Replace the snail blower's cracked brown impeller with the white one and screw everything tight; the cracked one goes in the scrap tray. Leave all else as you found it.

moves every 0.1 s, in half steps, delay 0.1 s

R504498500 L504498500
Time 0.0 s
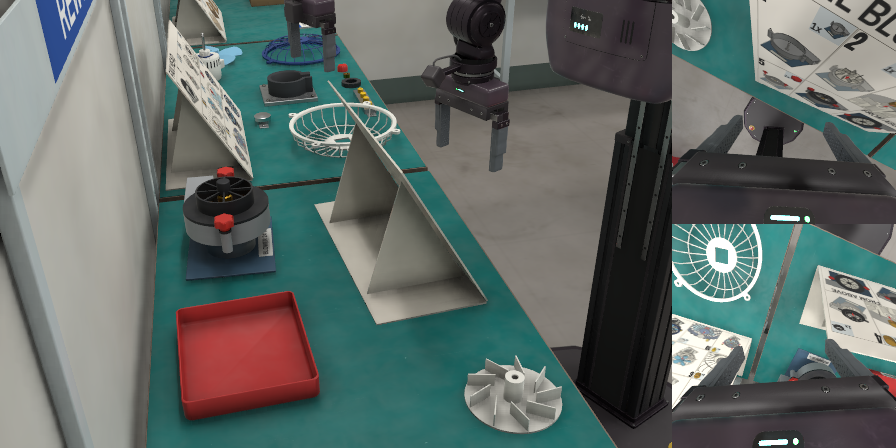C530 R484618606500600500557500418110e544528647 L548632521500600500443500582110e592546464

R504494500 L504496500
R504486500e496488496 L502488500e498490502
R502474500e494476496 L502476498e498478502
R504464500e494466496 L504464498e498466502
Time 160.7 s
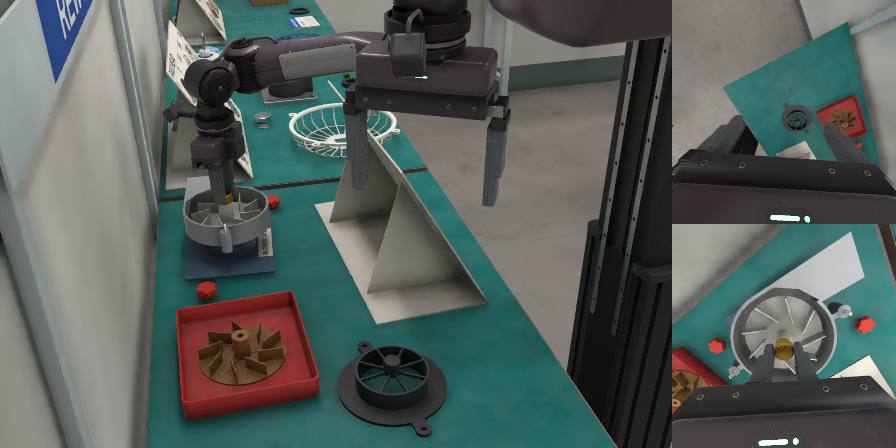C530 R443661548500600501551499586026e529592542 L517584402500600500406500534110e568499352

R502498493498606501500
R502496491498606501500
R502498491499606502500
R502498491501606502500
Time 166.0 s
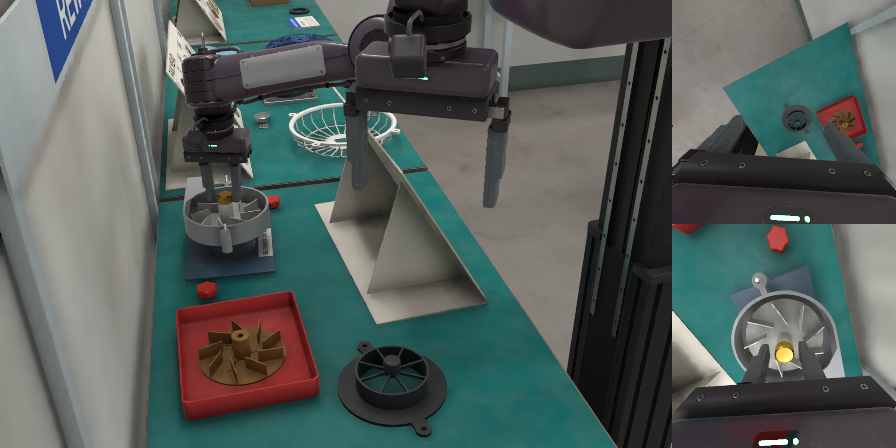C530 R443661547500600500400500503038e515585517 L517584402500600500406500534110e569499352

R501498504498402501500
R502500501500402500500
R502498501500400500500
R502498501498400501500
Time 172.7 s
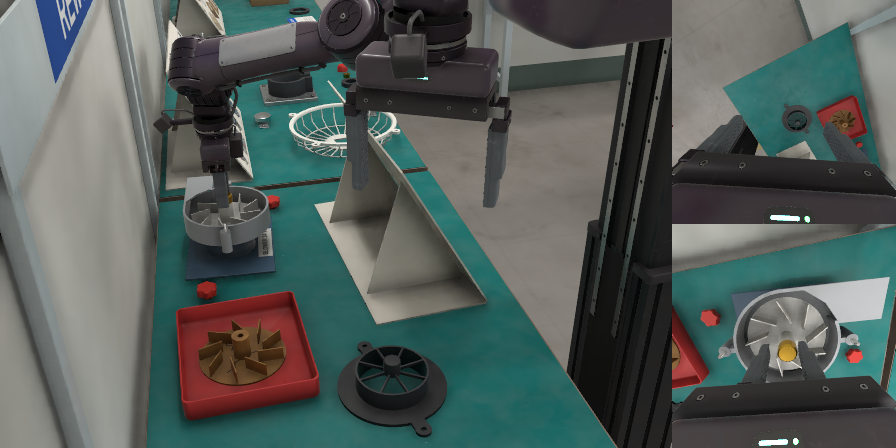C530 R443662547501600500472500596038e507577510 L517584402500600500406500534110e569499352

R501500502498402501500
R502498501500400500500
R502498501500400500500
R502500501498402501500
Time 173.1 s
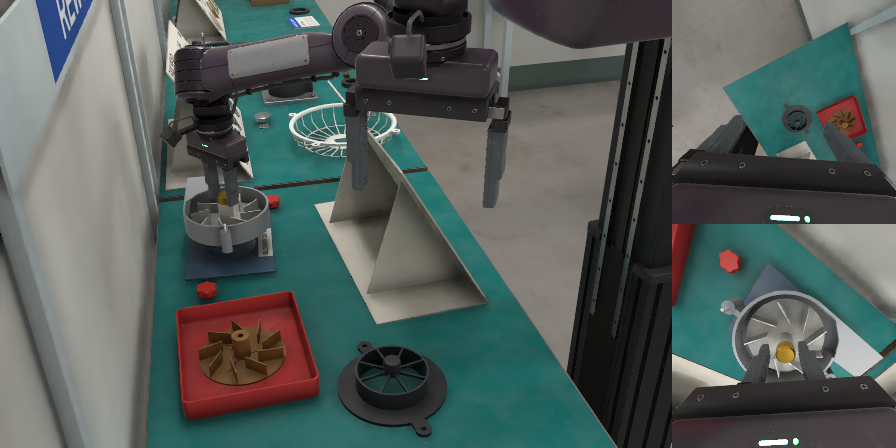C530 R443662548501600500413500550038e511582514 L517584402500600500406500534110e569499352

R502500501498402501500e525524528
R502498501501400502500
R502498499500400500500
R502498501498402501500
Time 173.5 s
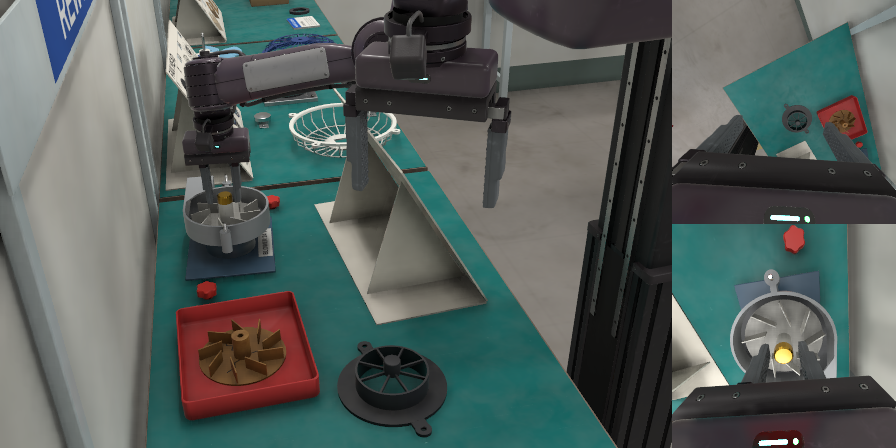C530 R443662547500600501401500485038e516586519 L517584402500600500406500534110e569499352

R502500501498402501500
R502500501500400500500
R501498502500400500500
R501498502498402501500
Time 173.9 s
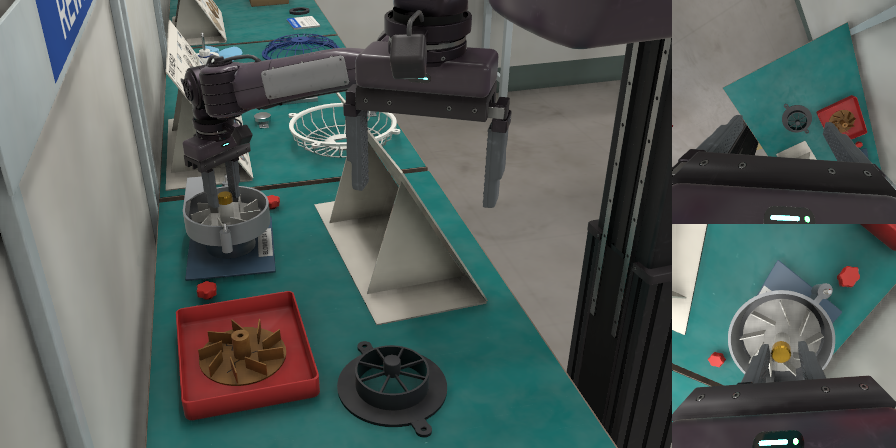C530 R443662547501600500447501415038e524591526 L517584402500600500406500534110e569499352

R501498502498402501500
R502498501498402501500
R502498499499402502500
R504498501501402502500
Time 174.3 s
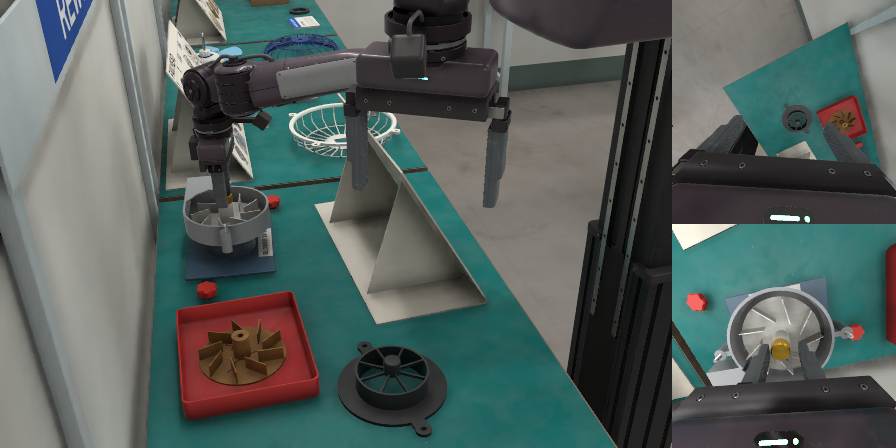C530 R443662547500600500519500402038e529593530 L517584402500600500406500534110e569499352

R504500501500408500500
R502500501498444501500
R501500502498482501500
hold
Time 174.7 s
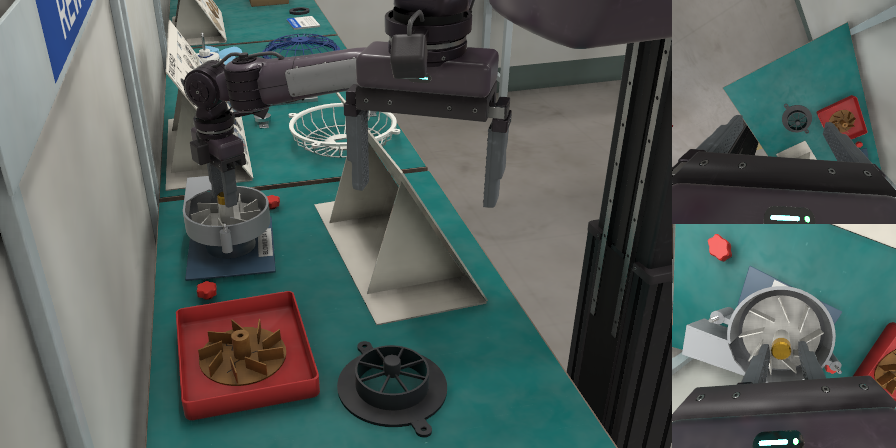C530 R443662547500600500560499420038e531594532 L517584402500600500406500534110e568499352

R502498499500500500462
hold
R502498501
hold
hold
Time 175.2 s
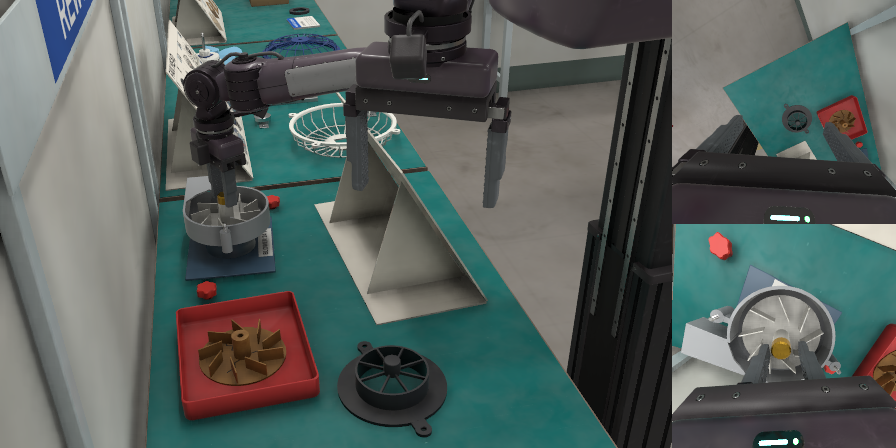C530 R443662547501600500560499420038e531594532 L517584402500600500406500534110e568499352

hold
hold
hold
hold
hold
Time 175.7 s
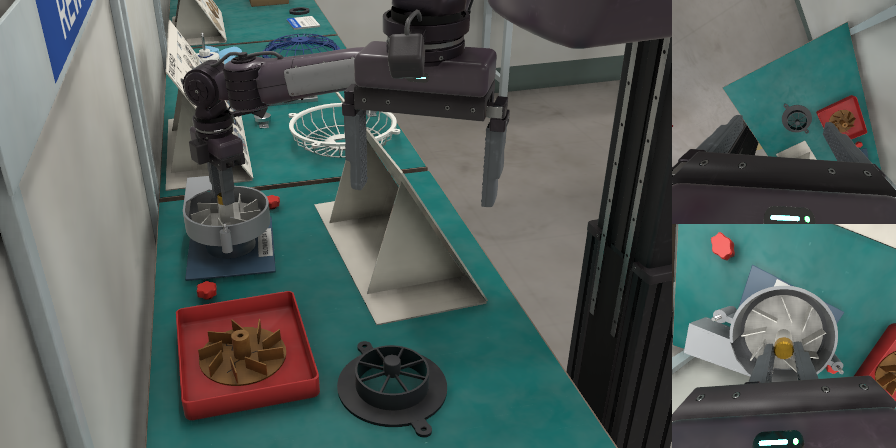C530 R443662548500600500560500420026e531594532 L517584402500600500406500534110e568499352

R505498496500508500500
R505498494500542500500
R505500494500578500500
R507500494500594500500
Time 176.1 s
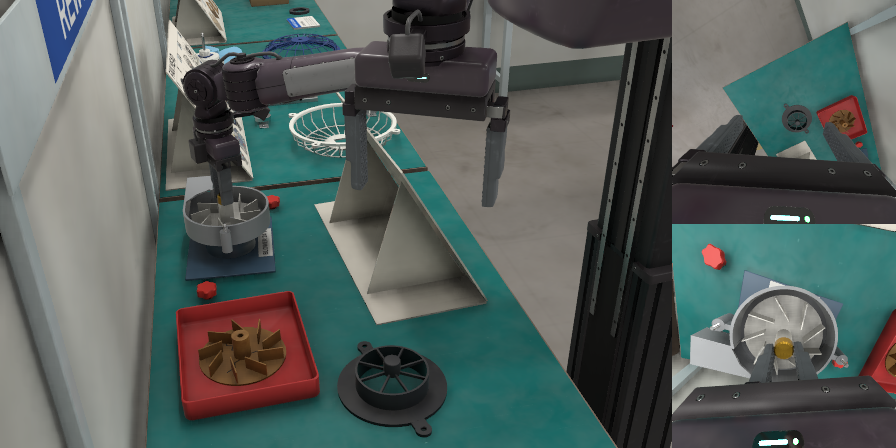C530 R443662548500600500533500406026e530593531 L517584402500600500406500534110e569499352

R507500494500598500500
R506500492500598500500
R506500492500598500500
R506500492498600499500e465484473
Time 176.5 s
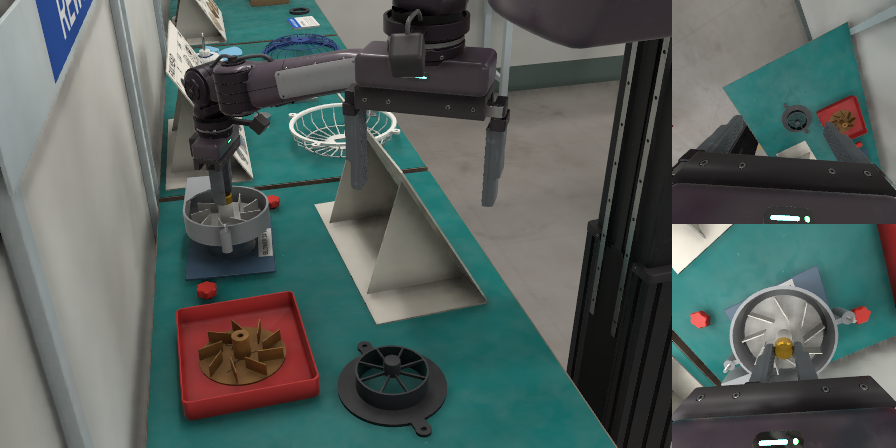C530 R442662549499600501470500405026e528593529 L517584402500600500406500534110e569499352

R503500491498600499500
R503500491498600499500
R503500489498600501500
R500500492498600501500
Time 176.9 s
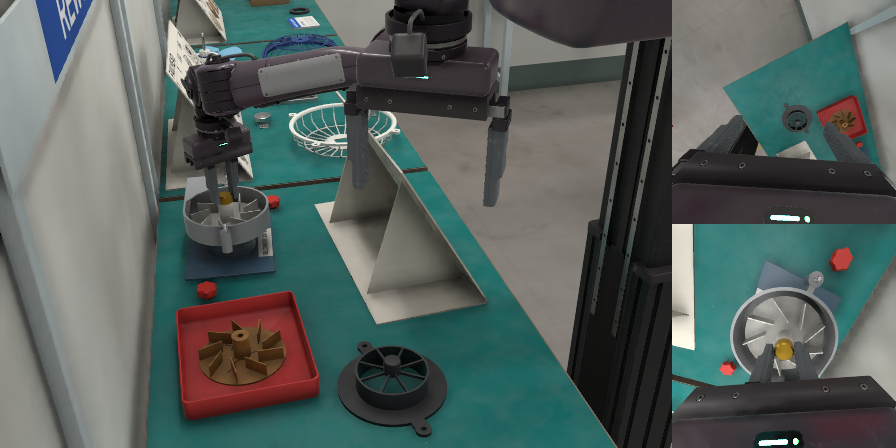C530 R443662548500600500413500450026e521589524 L517584402500600500406500534110e568499352

R498500494498600501500
R499500496498602501500
R499500496500602500500
R501500498500602500500
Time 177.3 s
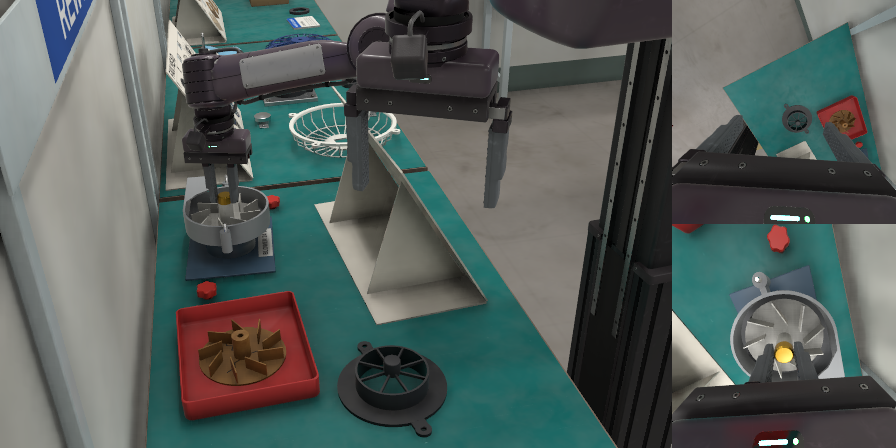C530 R443662548500600500405500530025e513583516 L517584402500600500406500534110e568499352

R504498499500594500500
R506498500500562500500
hold
hold
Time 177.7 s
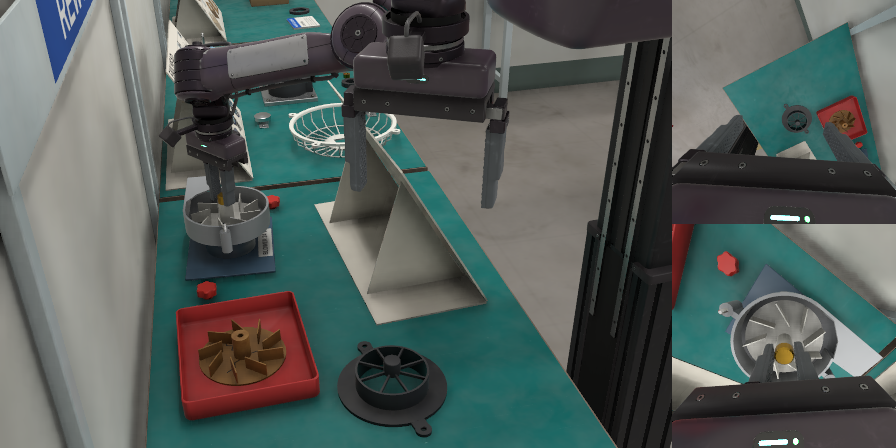C530 R442662548500600500426499568026e510581512 L516584402500600500406500534110e569499352

hold
R506498500499530498500
R506498500499552498500
R506498498500538500500
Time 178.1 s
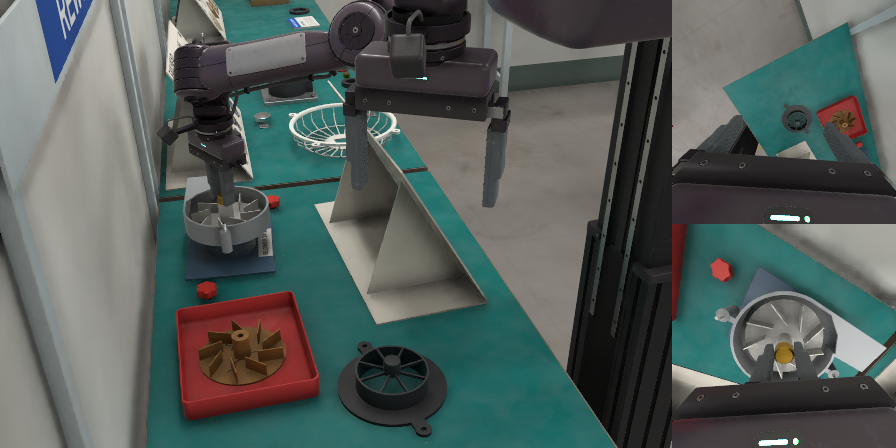C530 R442662548500600500441500581025e509579512 L517584402500600500406500534110e569499352

R505498496500516500500
hold
hold
R506498498499504498514
R506498498499504498513
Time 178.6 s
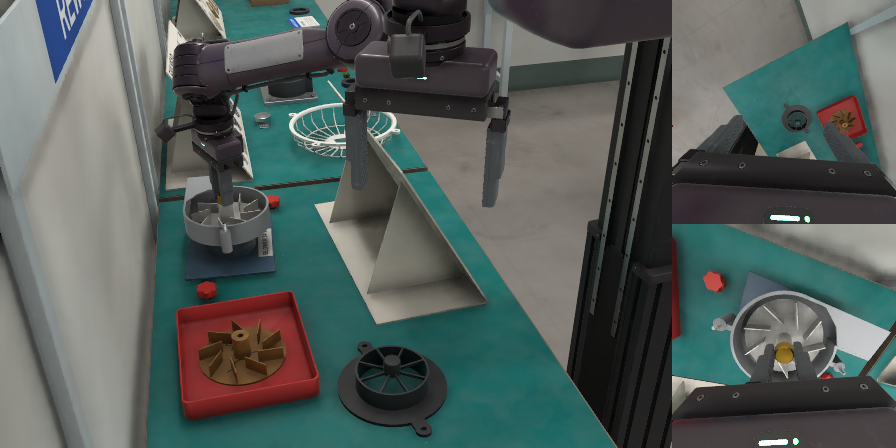C530 R442662548500600501445499584025e509579511 L517584402500600500406500534110e569499352

hold
R506498498498502501500
hold
hold
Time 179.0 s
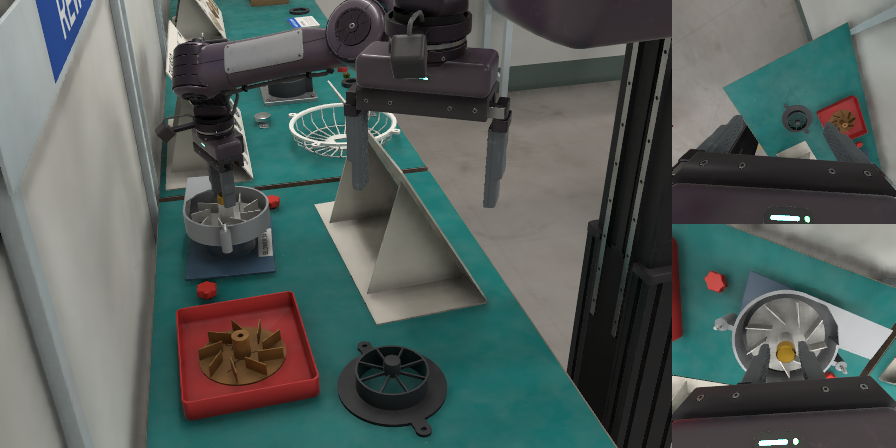C530 R443662548500600500446500584038e508579511 L517584402500600500406500534110e569499352

hold
hold
R502496501500494500505
R502480499500460500500
R504464499500424500500
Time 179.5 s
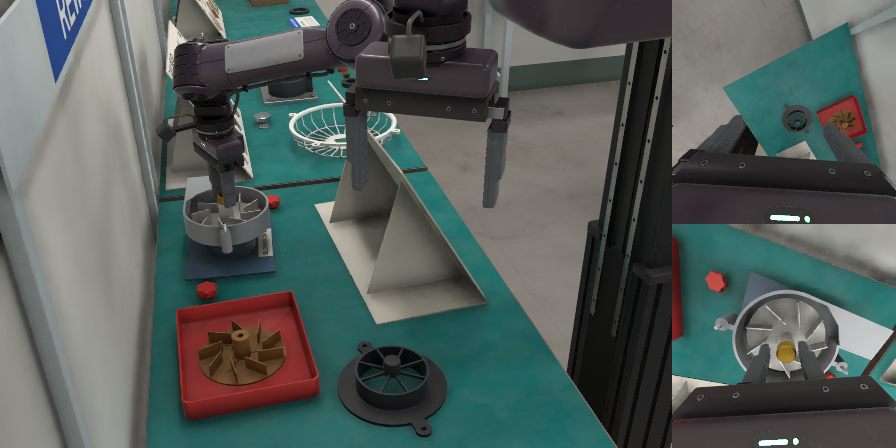C530 R443661548500600500442500581038e509579512 L517584402500600500406500534110e569499352

R506464498500404500500
R509476495500396500505e523522527
R516486485500394500497e530526524
R522490477500394500500e546536536
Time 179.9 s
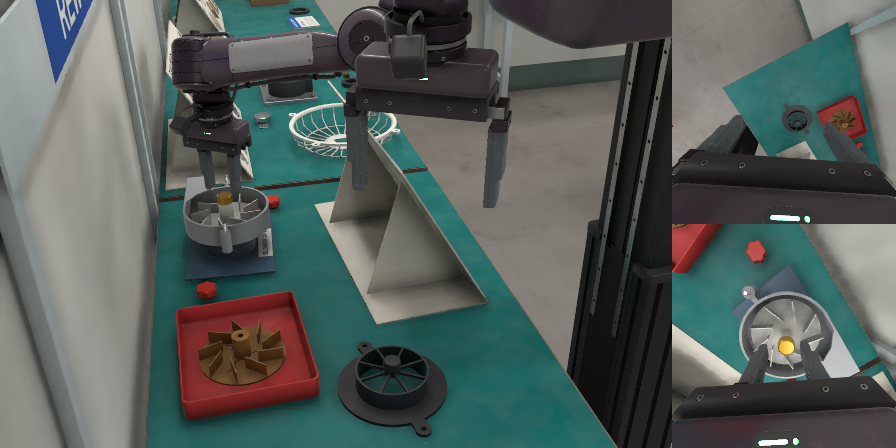C530 R444655547500600500405500531043e513583515 L517584402500600500406500534110e569499352

R527494465500394500500e567546557
R535500456500394500500e582544563
R541500448498394499500e576532546
R540496444498394499500
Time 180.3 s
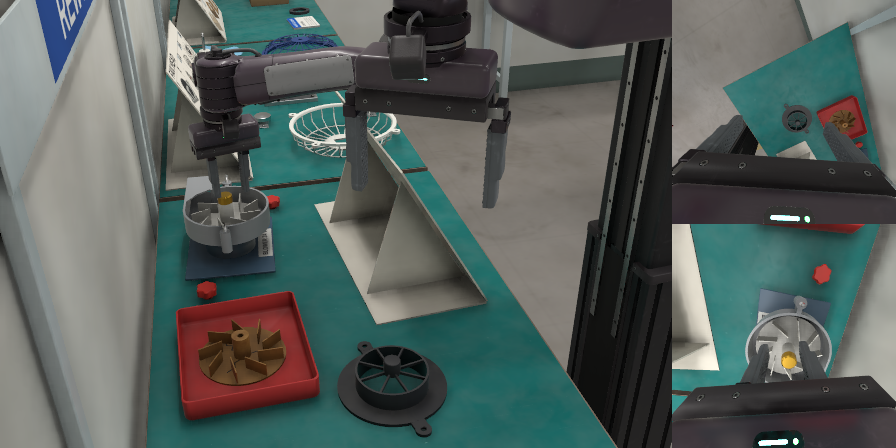C530 R449654539500600501412500452040e527592526 L517584402500600500406500534110e569499352

R538496445498394501500
R538498447500394500500
R537498449500396500500
R538498451498396501500
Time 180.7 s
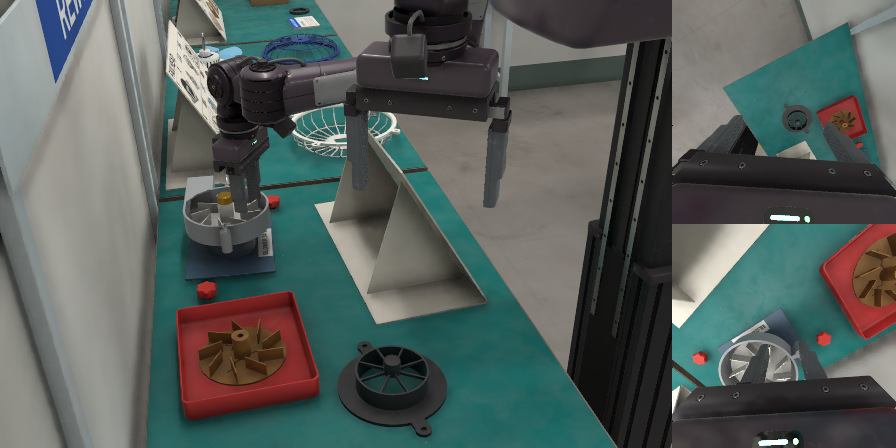C530 R458654525500600501484501401040e544596532 L517584402500600500406500534110e568499352

R541498448498396501500
R543500447500396500500
R542500446500396500500
R540500446498396501500
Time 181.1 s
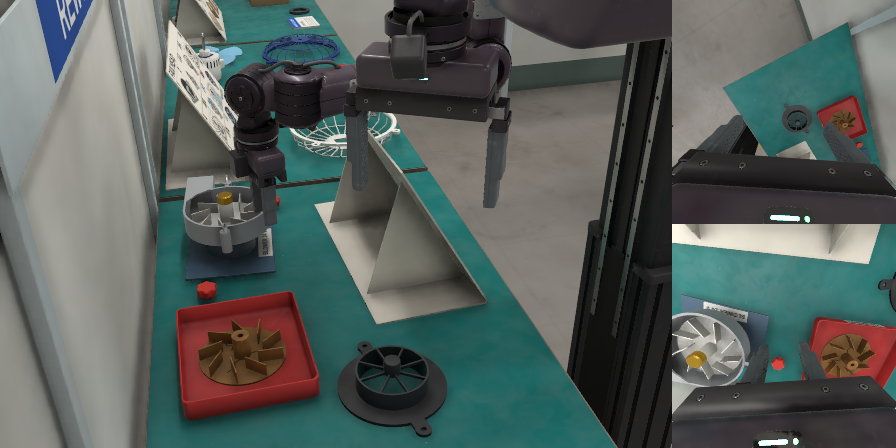C530 R467654513500600501560500420040e554597534 L517584402500600500406500534110e568499352

R538498447498396501500
R538496447500396500500
R539496449500396500500
R539500451498396499500
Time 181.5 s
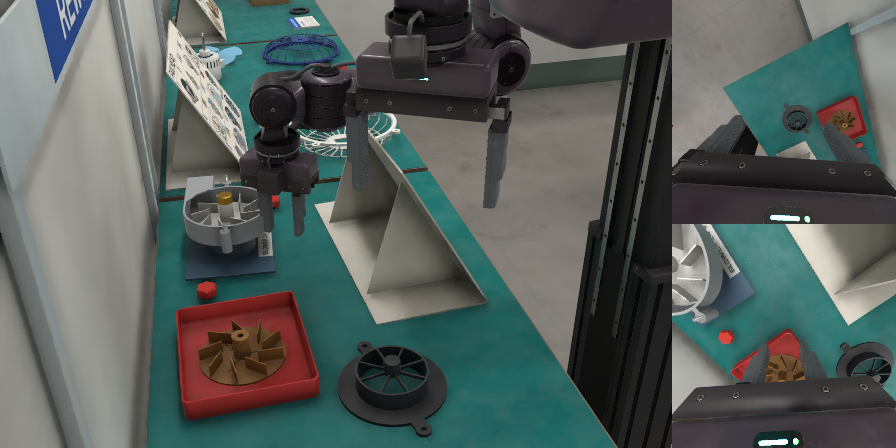C530 R476653501500600501599500488040e560597536 L517584402500600500406500534110e568499352

R538502451498396499500
R537500449500396500500
R539500449500396500500
R541500448498398501500
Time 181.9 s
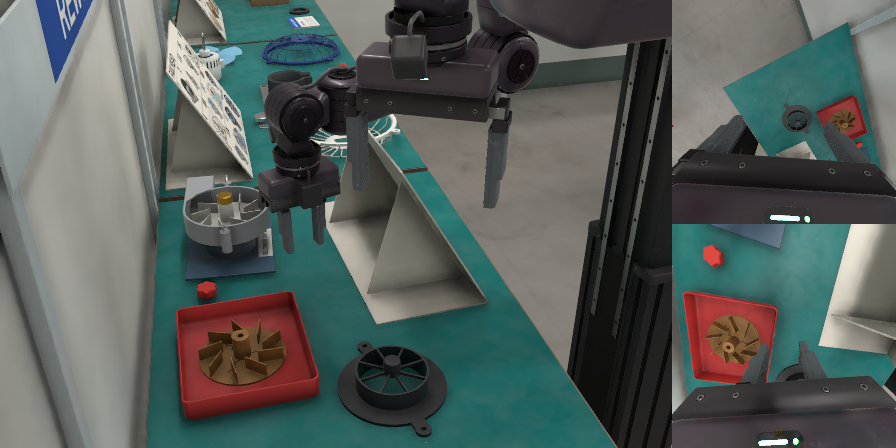C530 R483653491500600501583500555040e562596536 L517584402500600500406500534110e568499352

R545500441498418501500
R552502430500444500500
R559506419499472498500
R567510409
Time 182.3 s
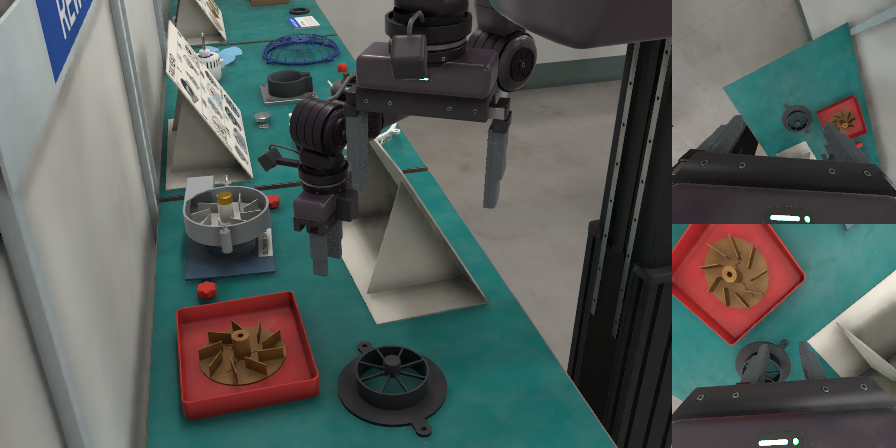C530 R494654475500600501533499594040e560597536 L517584402500600500406500534110e568499352

R567512409498500501500
R561516417
R552534430
R543550443
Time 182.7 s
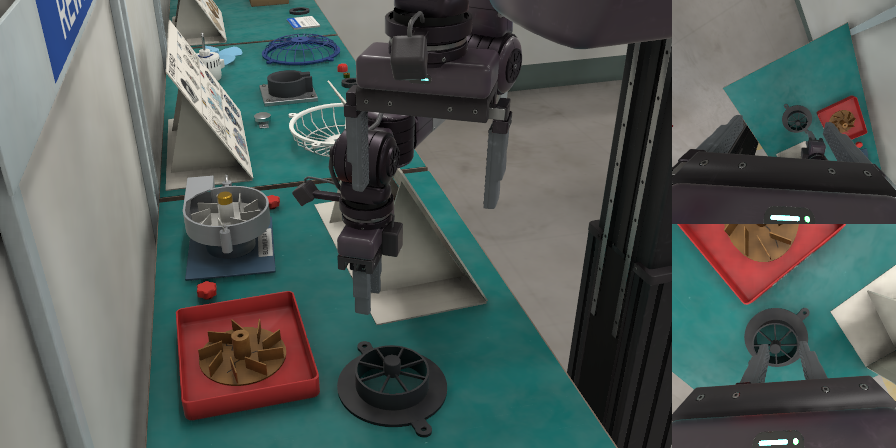C530 R508658455500600500531500595040e553597533 L517584401500600500406500534110e568499352

R526558469e491500476
R511556488
R504536501
R501510502
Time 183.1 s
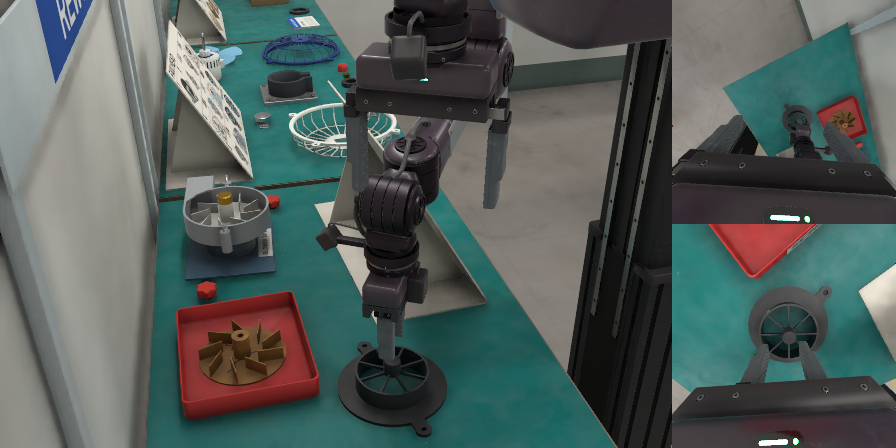C530 R513670449500600500532500595040e552597529 L517584401500600500406500534110e568499352

hold
hold
hold
hold
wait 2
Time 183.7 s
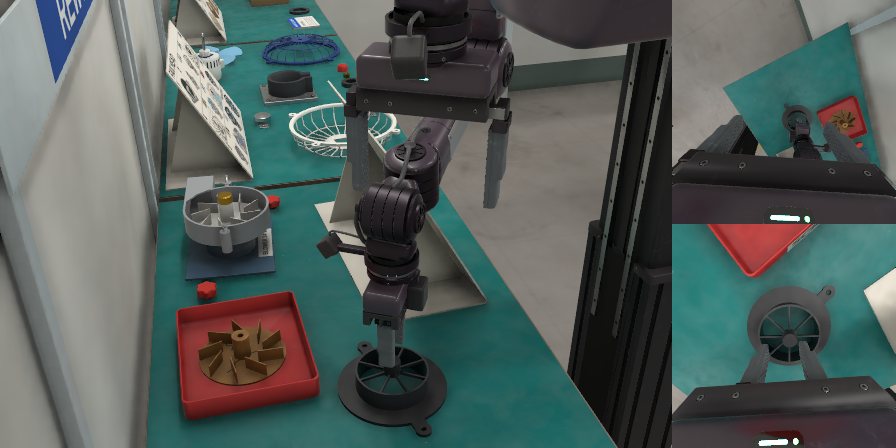C530 R513671449500600500532500595040e552597529 L517584402500600500406500534110e568499352

hold
R500502508500516500500
R500504513500532500500
R502504512500536500500
R501504510500536500500
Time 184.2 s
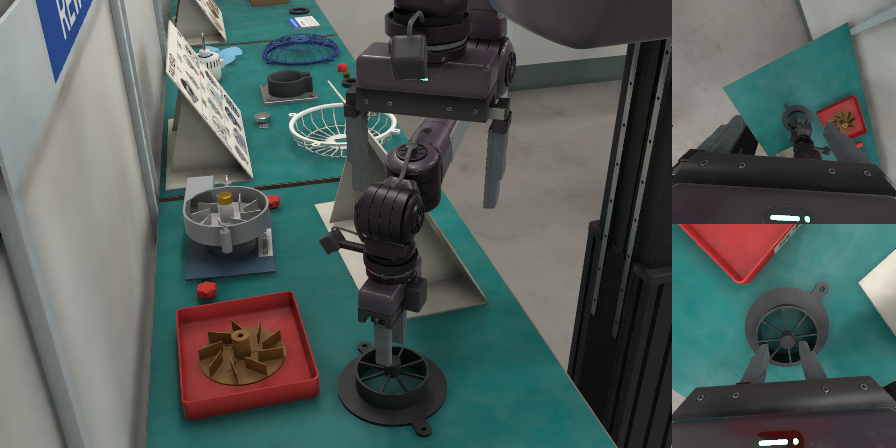C530 R512671451500600500549500587040e553597530 L517584402500600500406500534110e568499352

R500504508500538500500
R502504506500538500500
R504506505500538500500
R502506506500538500500
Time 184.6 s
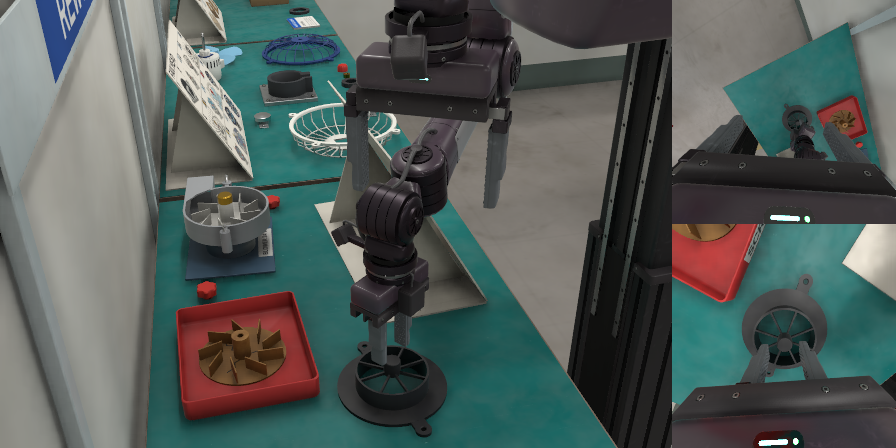C530 R513673452500600500572500570040e555597529 L517584402500600500406500534110e568499352

R502506506500536500500
R504508505500534500500
R503522503500522500500
R501534502
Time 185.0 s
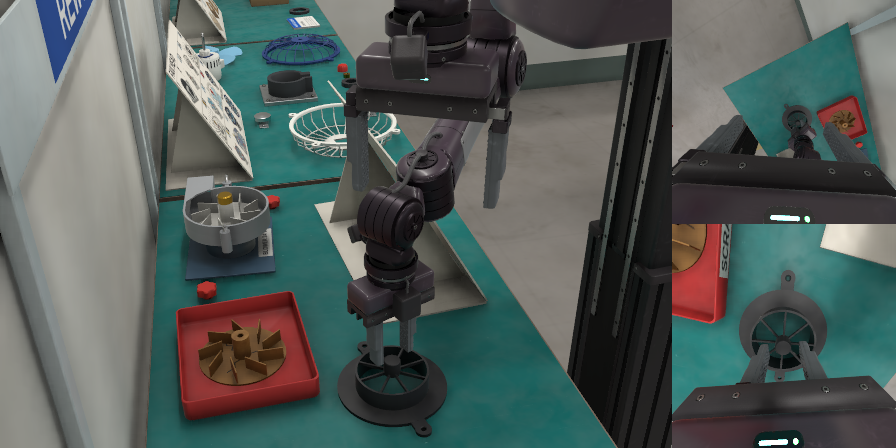C530 R513676452501600500586499551040e557597528 L517584402500600500406500534110e568499352

R500524500
hold
hold
R501498504498500501460
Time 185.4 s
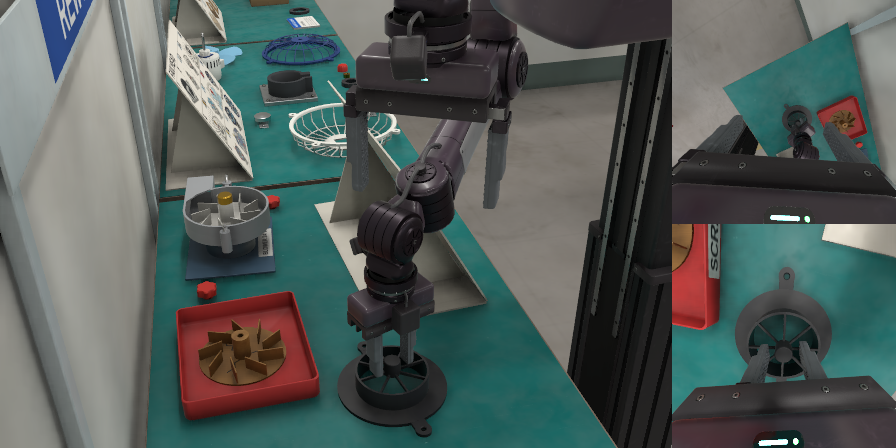C530 R513679452501600500586499551040e556597526 L517584401500600500406500534110e568499352

hold
hold
hold
hold
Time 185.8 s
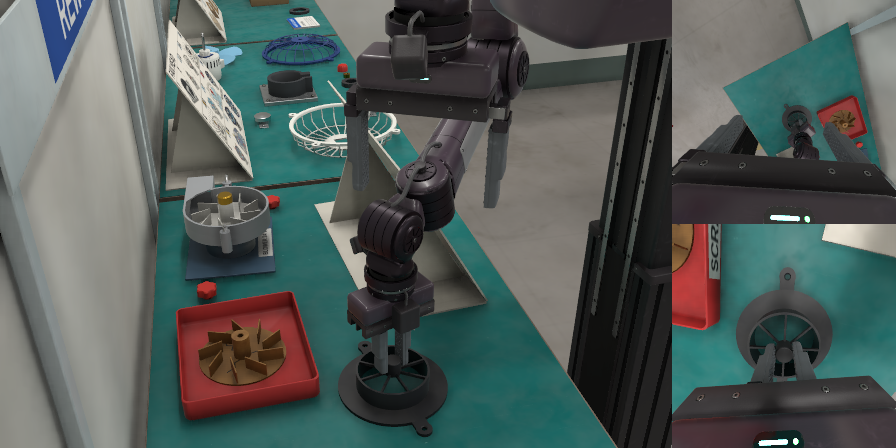C530 R513679452500600499586500551022e557597527 L517584402500600500406500534110e568499352

hold
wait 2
R502490501
R503478503
R500456506500502500500
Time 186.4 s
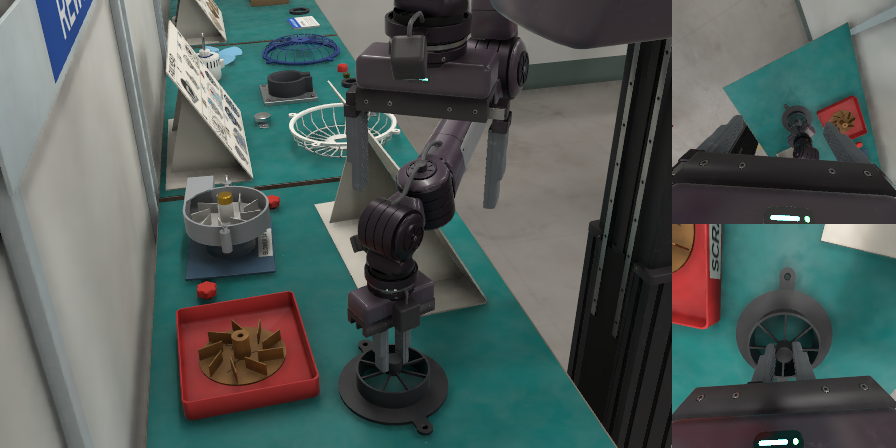C530 R513677452500600499586500551022e557597527 L517584402500600500406500534110e568499352

R498434509500504500500
R491416513500506500500
R483404520502506499500
R465406529502506499500
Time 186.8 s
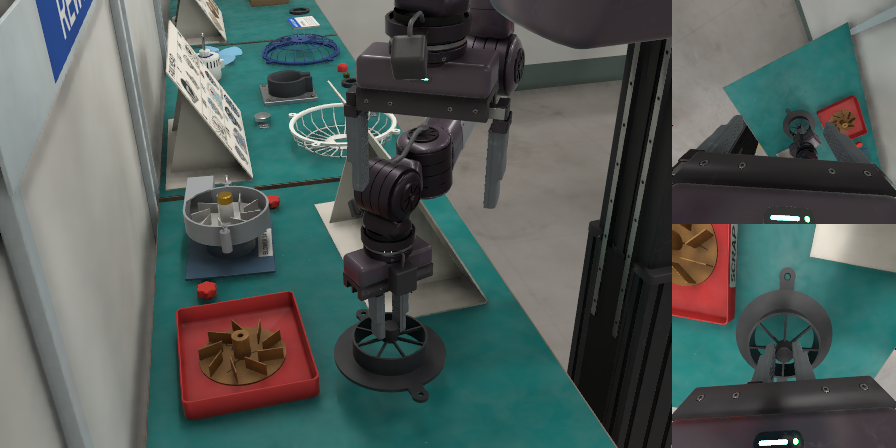C530 R511659455500600500588500547022e555597533 L517584402500600500406500534110e568499352

R449420540500506500500
R435450555500506500500
R429476563500506500500
R425490569
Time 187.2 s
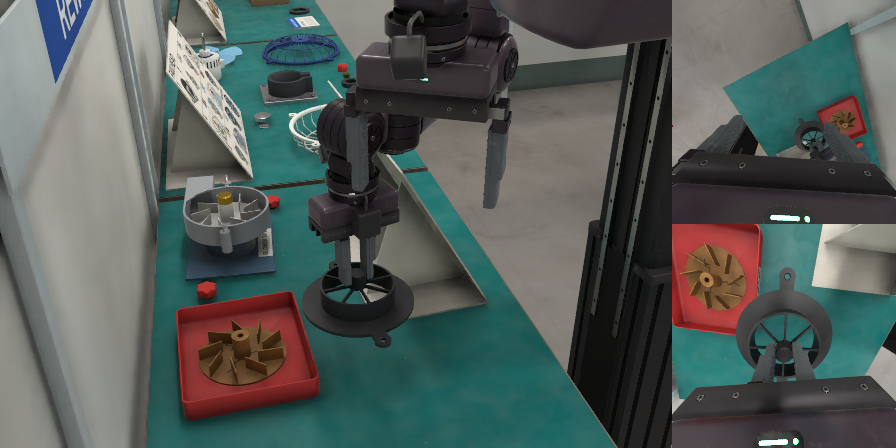C530 R497648466501600500590500543022e555597535 L517584402500600500406500534110e568499352

R425494571501506502500
R428500574501506502500
R429504576501506502500
R429504576500506500500
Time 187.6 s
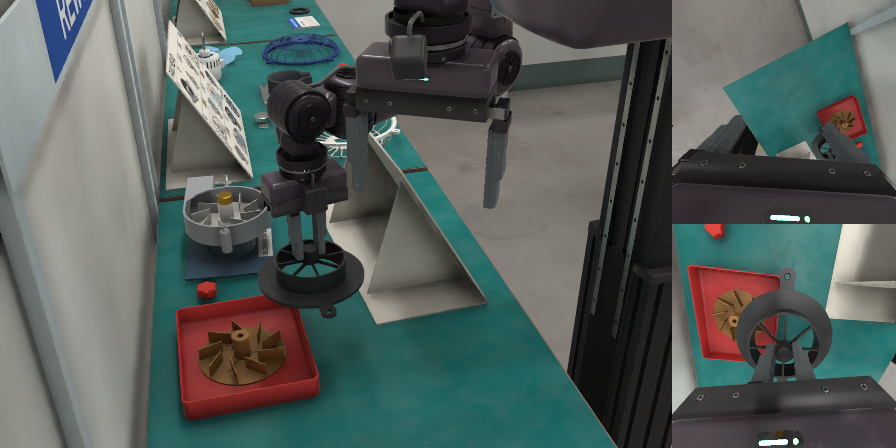C530 R481648481500600500592500540022e555597533 L517584402500600500406500534110e568499352

R429500578500506500500
R435496582501506502500
R441496589501506502500
R449498595501506502500
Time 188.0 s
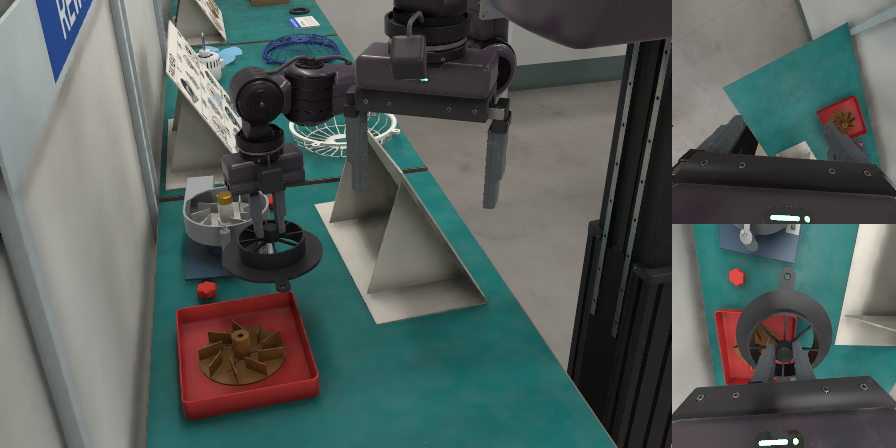C530 R466648499500600500593500536022e551597531 L517584402500600500406500534110e568499352

R455500595500506500500
R460500596500506500500
R460498596
R460498602502506501500
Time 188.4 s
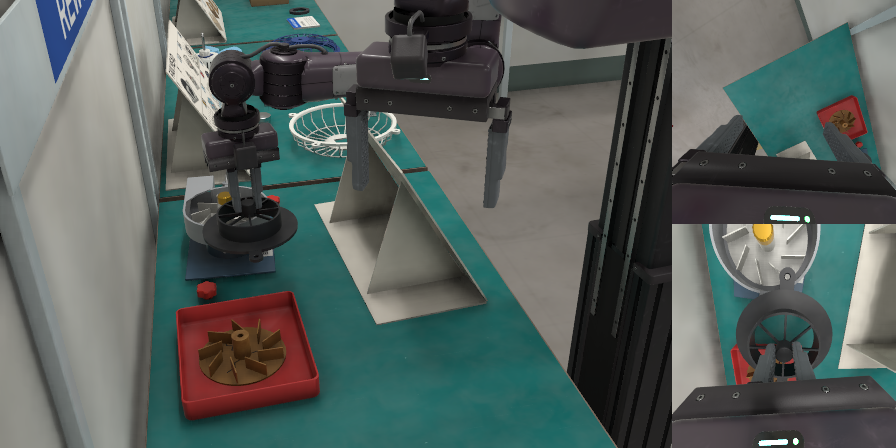C530 R456648520501600499595500532022e546597530 L517584402500600500406500534110e568499352

R461498606
R462500601500506500500
R463500593500506500500
R469500578501506502500
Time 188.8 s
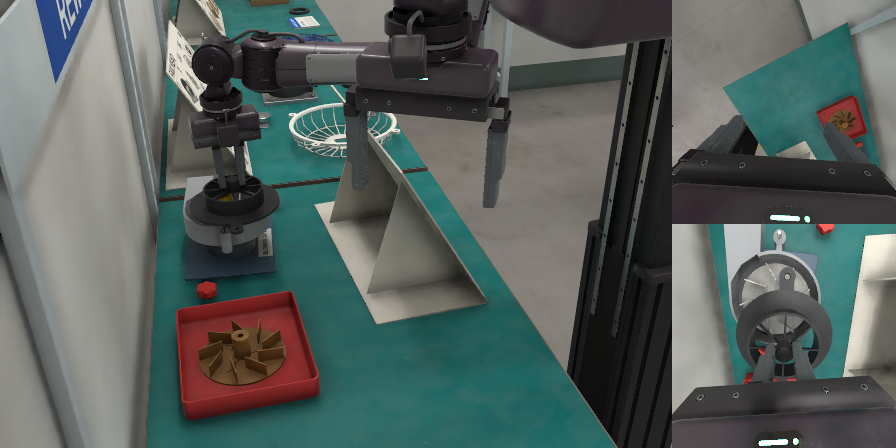C530 R447648541501600499596499528022e537595532 L517584402500600500406500534110e568499352

R479498563501506502500
R489496534
hold
R502498501
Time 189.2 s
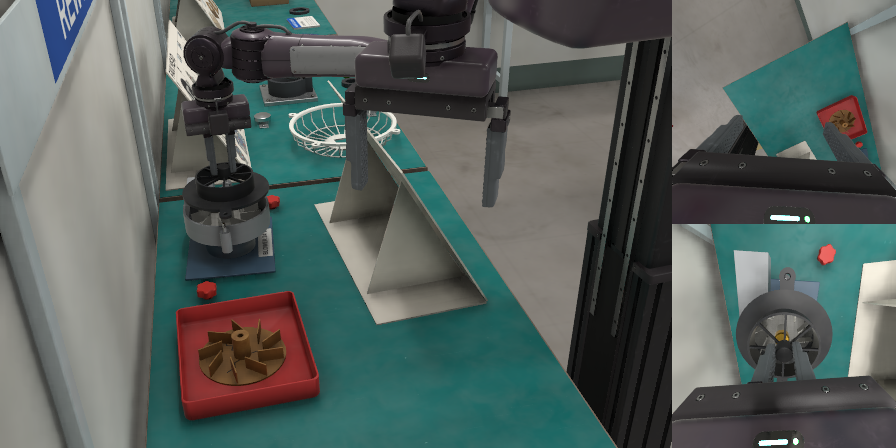C530 R444648550500600499597500525022e533594534 L517584402500600500406500534110e569499352

hold
hold
hold
R499502496
R496504493 L502498501
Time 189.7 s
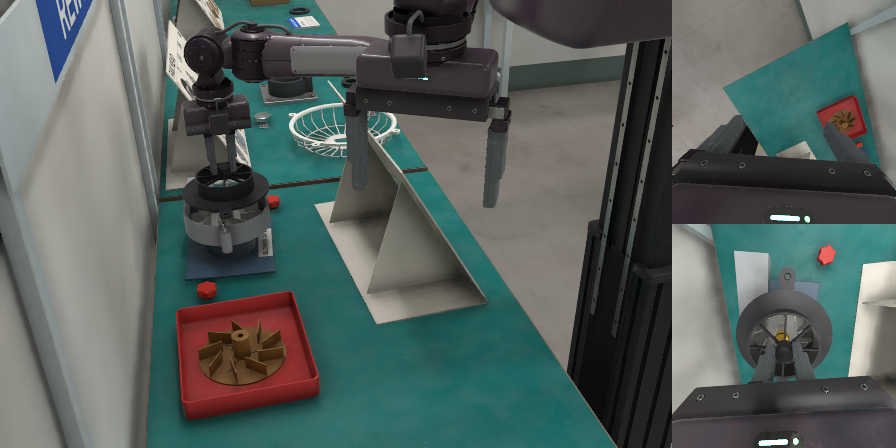C530 R444648550500600500597500525022e533594534 L517584402500600500406500534110e568499352

R496504493500502500500
R497504497
R499502498
hold
